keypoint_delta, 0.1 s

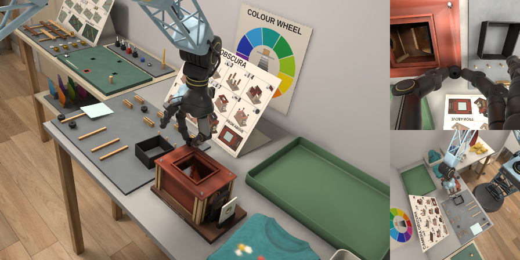R 47 621 809, 0 100 0, -61 0 79, 20, tips 0 -23 175, 30 99 175, 0 20 177, -30 95 176. Camera 768, 6 59 81, 100 -10 0

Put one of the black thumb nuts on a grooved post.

R500500501481501507518501492t500508497i500500500m500487496r500500500
